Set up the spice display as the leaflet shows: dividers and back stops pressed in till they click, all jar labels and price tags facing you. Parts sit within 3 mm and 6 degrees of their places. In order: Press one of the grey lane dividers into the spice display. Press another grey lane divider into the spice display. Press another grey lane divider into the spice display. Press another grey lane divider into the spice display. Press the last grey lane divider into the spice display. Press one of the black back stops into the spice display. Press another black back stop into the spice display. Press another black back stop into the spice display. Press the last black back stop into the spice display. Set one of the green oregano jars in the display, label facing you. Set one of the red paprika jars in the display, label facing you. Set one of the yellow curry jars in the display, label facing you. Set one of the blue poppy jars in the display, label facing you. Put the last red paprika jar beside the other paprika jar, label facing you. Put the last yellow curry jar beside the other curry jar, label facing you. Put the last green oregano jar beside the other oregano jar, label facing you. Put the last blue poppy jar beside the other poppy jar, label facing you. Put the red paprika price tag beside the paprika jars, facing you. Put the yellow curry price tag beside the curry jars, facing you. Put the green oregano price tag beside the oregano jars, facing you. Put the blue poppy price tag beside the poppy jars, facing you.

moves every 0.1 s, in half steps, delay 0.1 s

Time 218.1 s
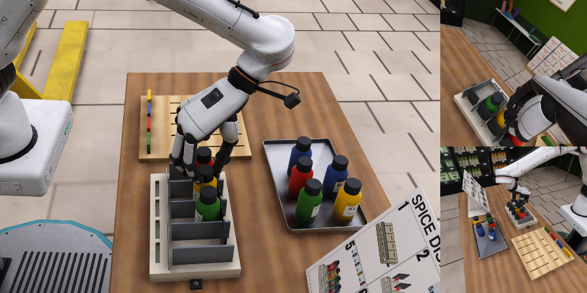C541 R504668423501600498410500457025t522542676i534588678m509588677r486561579l469559572e434569452

Ri497486495m499489496
hold
hold
hold
R499500498t502513497i499493498m500495498
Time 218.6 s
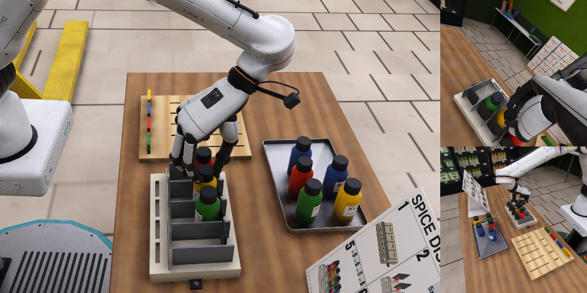C541 R504668423501600499410500457025t522542676i534588678m508588677r486561579l469559572e434569453

Rt499500500i500499500m501500500
Rt500499500i500501500m500501500
Rt500499500i500501500m500501500
Rt500499500i500502500m500502500
Rt500498500i500503500m500503500
Rt500494500i499507500m500508500r500498505l501498503
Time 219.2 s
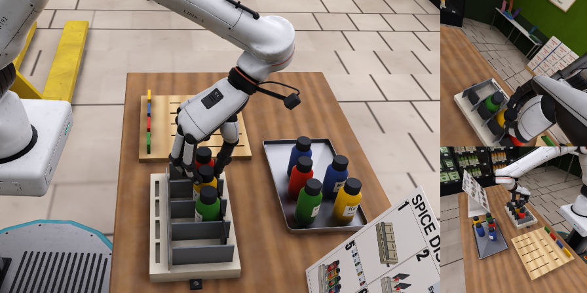C541 R504668423501600499410500457032t522539676i534592678m508591678r486561579l469559572e434570452

Rl501496505
Rt500498500m500504500r500497509l501497508
Rt500501500i500501500r500499506
Rr500500505l500500505
Rr500500503
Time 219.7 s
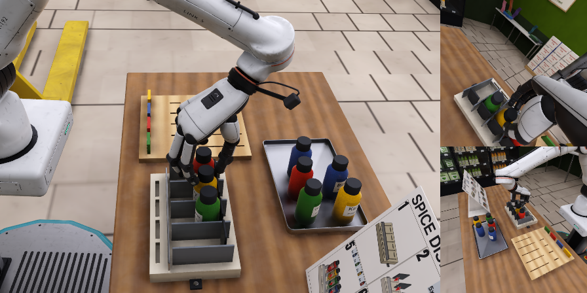C541 R504668423501600499410500457041t522535676i533598678m508598678r486559590l470556582e434570452

Rr500500503l500500503
hold
Rr500499502
R497492500
R497482500r500499501
R497472500500498500500
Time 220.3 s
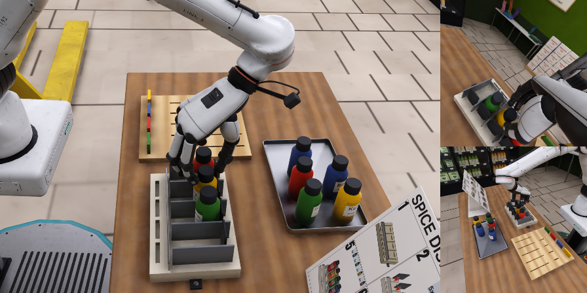C541 R504666423501600499410500457041t522536676i533598678m508597678r486557593l469556584e434569453

R497468500500492500500r500500501
R498472501500486500500
R501476502500480500500
R506478505500474500500
R512482509500470500500
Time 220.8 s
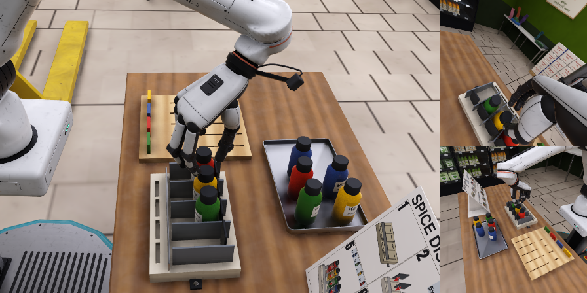C541 R505659423501600499417500444041t522536676i533598678m508597678r486557594l469556584e430566454

R515486511500466500500
R518490511500466500500
R519492513500464500500
R522494513500462500500
R522496516499464498500
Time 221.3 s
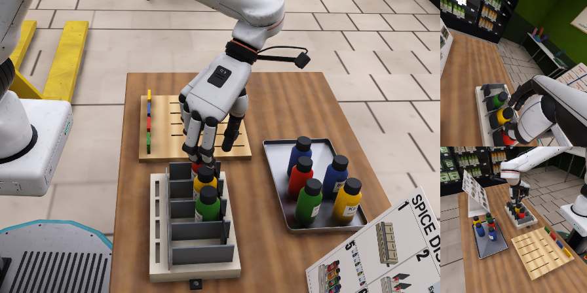C541 R510657427500600500441500419041t522536676i533598678m508597678r486557594l469556584e426564457

R522500513499464498500
R523500515500462497500
R521500515502462499500
R521498515500462497500
R522498516499464498500
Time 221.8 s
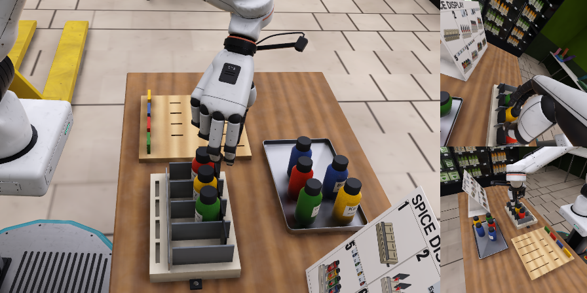C541 R517658431500600500473500404041t522536676i533598678m508597678r486557594l469556584e422562460

R523498515499464498500
R522498513502464499500
R521500515502462499500
R521500515500462497500
R522498513500462497500
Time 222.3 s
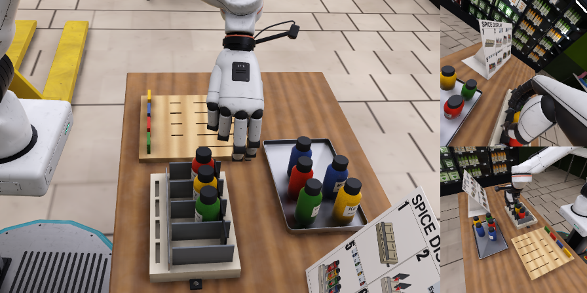C541 R524658435500600500507500400041t522536676i533598678m508597678r486557594l469556584e419560461

R522498513500462497500
R522498513500464497500
R522498513502464499500
R521498512502462499500
R521500512500462497500
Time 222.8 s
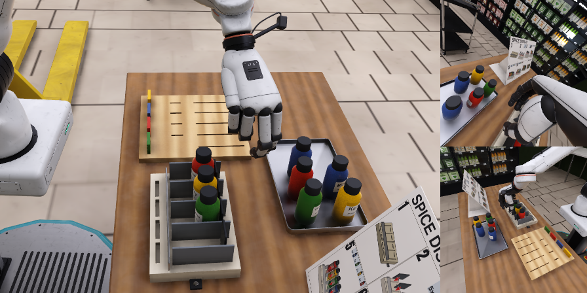C541 R531658439499600500542501409041t522536676i533598678m508597678r486557594l469556584e415558460

R522498513500464497500
R521498515502464499500
R522498513500462497500
R522500513500464497500
R522500513502464499500
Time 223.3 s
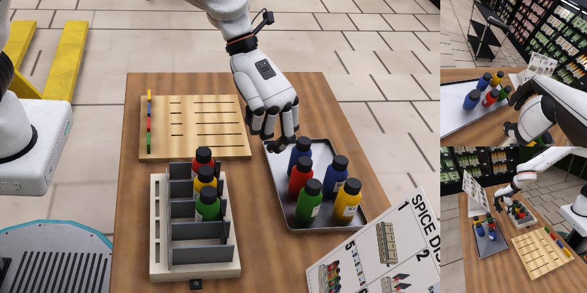C541 R537658443499600500571500430041t522536676i533598678m508597678r486557594l469556584e414558459

R521500512502464499500
R521498512502462496500
R522498513503462498500
R521498512502464499500
R524500512502464499500
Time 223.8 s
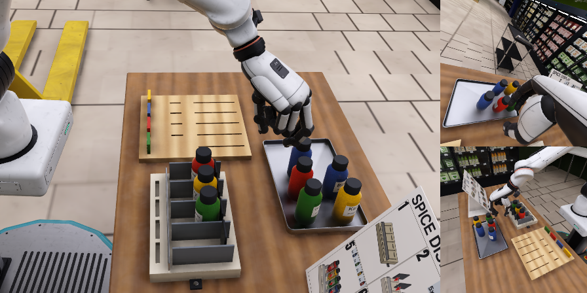C541 R544659447499600500591501459041t522536676i533598678m508597678r486557594l469556584e415558457

R524498512503464498500
R521498512503464498500
R522498513500464497500
R521498512502464499500
R524500512503462498500
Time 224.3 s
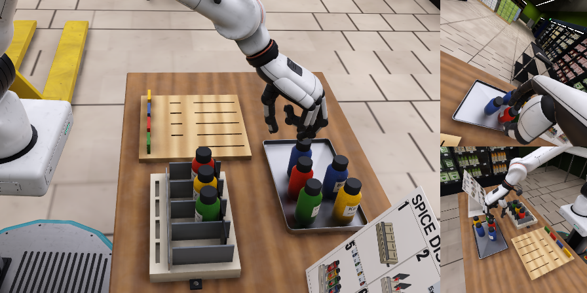C541 R551659452499600499600501493041t522536676i533598678m508597678r486557594l469556584e420561455

R524500512503462498500
R522500513502464499500
R522500513503464500500
R521504515504462499500
R521506512504464499500
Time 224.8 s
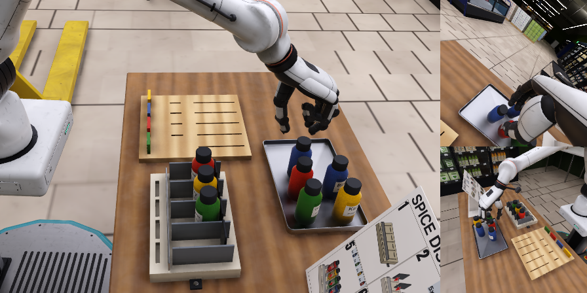C541 R558660456499600499595501532041t522536676i533598678m508597678r486557594l469556584e429566452

R518508511503466500500
R518512511502466499500
R513514508503468498500
R509516506504470499500
R507516502503474500500
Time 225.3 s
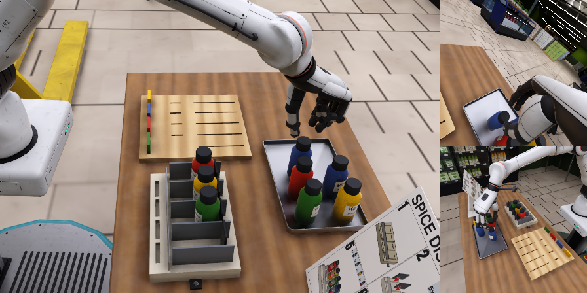C541 R562664459500600499581500559041t522536676i533598678m508597678r486557594l469556584e438573450

R504518502503476500500
R500518500502480499500
R499522498502482499500
R497524500500486500500
R497526500
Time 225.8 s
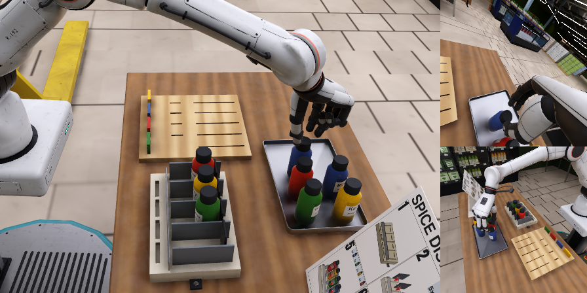C541 R563670459500600500570500572041t522536676i533598678m508597678r486557594l469556584e444579447

R497524500501498502500
R499522498
R500514500
hold
hold
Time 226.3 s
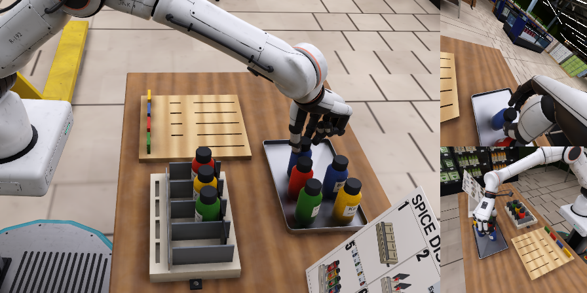C541 R563674459499600500569500572041t522536676i533598678m508597678r486557594l469556584e446581447

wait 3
Rt500504500i500494500m501496500
hold
Rt500504500i500494500m500496500
Rt500503500i500494500m500495500
Rt500499500i500494500
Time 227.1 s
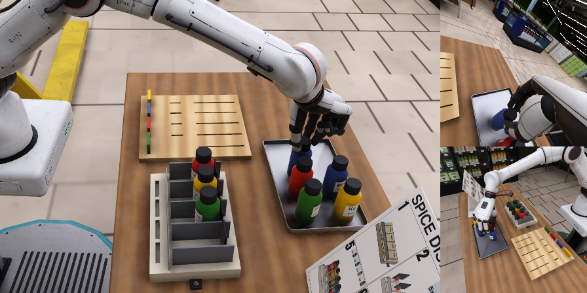C541 R563674459499600500569500572031t522539677i534591679m509592678r486557594l469556584e446581447

Ri500499499m500495500
Rm500495500
Rm500495500
Rt500502500i500499500m500500499
Rt500511498i499495499m500497498r500500498l501500499
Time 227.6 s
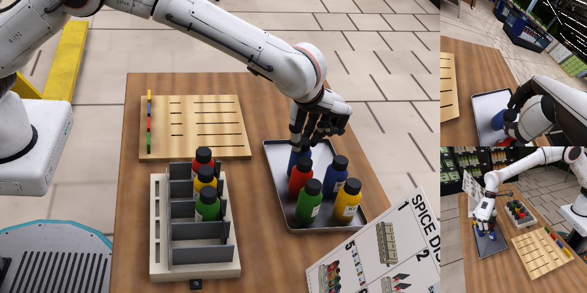C541 R563674459499600500569500572030t522537677i534590678m509588678r486557594l470556584e446581447

Rt501520495i499491498m499493497r500500496l501501496
Rt501520495i499490498m499491497r500500496
Rt501518496r500500496l501501496
Rt501518495i498490497m500491496r500500496l501501497
Rr500500496l500501497
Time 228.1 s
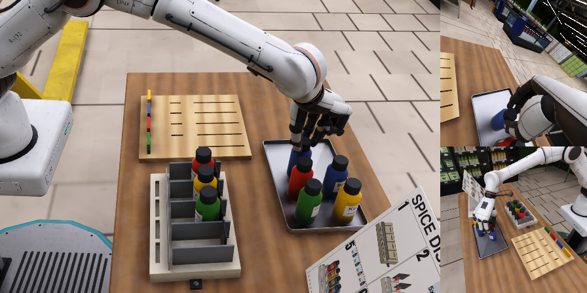C541 R563674459499600500569500572026t521540676i534588678m509587677r486557588l471557578e446581447

R497492500r500501496l500500497
R497482500r500501496l500500497
R499470498499502498500m500492497r499501496l500501497
R499462498499508498500
R498460501500514500500t502520495m499491497r499501497l500501498
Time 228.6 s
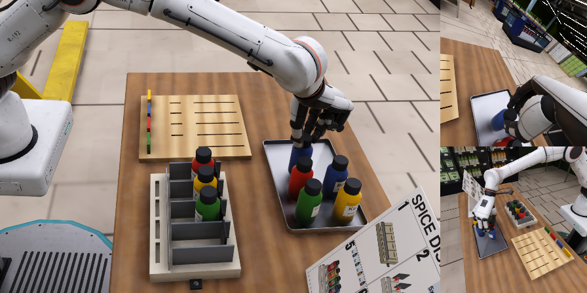C541 R563669458500600500571500570026t521540676i533588678m509587677r486558582l470558574e444578447

R498462501500520500500t502522494i498489497m499490496r500502498l500501498
R497464500500524500500t502525493i498487496m499488495r500502498
R497464500500528500500t502526492
R498464501500532500500r500502499
R498460501499534498500
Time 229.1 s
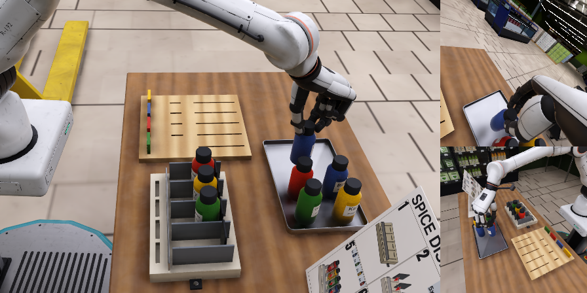C541 R563660459499600501586500551026t521541676i534588678m508587678r486560580l469559572e437572450

R497456500499536498500
R497456500499536498500
R498458501499536498500
R497458500497536500500
R497456500497536500500
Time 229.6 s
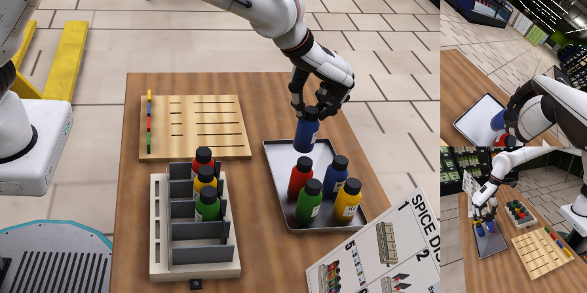C541 R563649459500600501598500519026t521541676i534588678m508587678r486561580l469559572e429566454

R497456500498536501500
R495460494498538501500
R492462486497538500500
R486470478497536500500
R481482471498536501500
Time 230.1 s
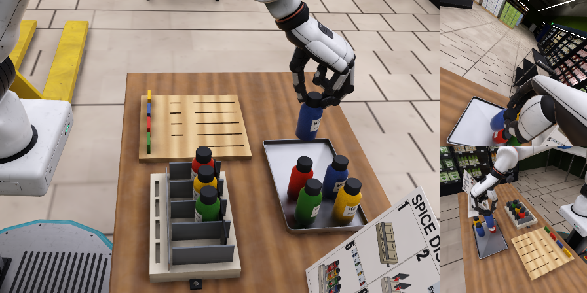C541 R561639456501600501599499484026t521541676i534588678m508587678r486561580l469559572e424563457

R480492465498536501500
R477498462498536501500
R477498462498536501500
R476500463497538502500
R477500462497538502500i498486495
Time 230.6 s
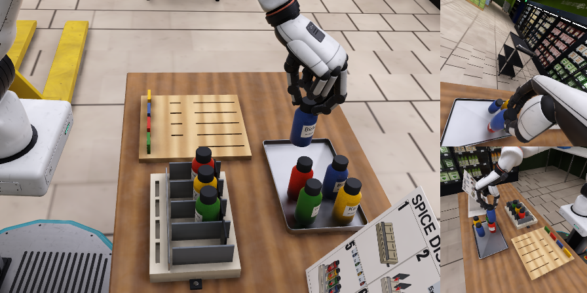C541 R556639446501600501585500448025t521541676i534588678m508587678r486561580l469559572e421561458

R477502462497536502500
R479500461497536502500
R477500462498536501500
R476502461498536501500
R476502461497538502500
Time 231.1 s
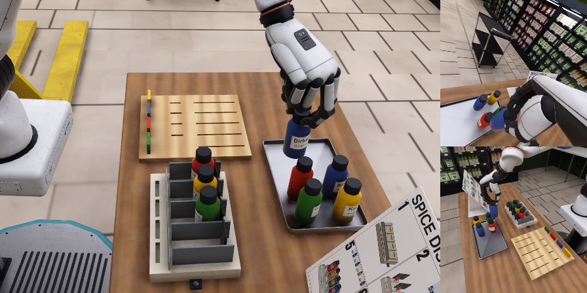C541 R551639436502600501566499424025t521541676i534588678m508586677r486561580l469559572e421561458

R478502459497538502500
R479502461498536504500
R476502461500536503500
R476502461498538501500
R476502461498536501500
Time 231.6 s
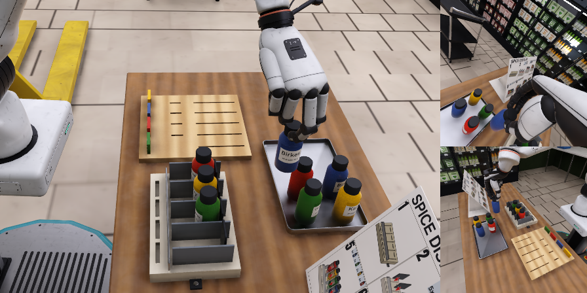C541 R545639426502600500535499406025t521541676i534588678m508586677r486561580l469559572e425563457

R476502461500536503500
R476502461500538503500
R476502461498538504500
R476502458498538504500
R475502456500536503500
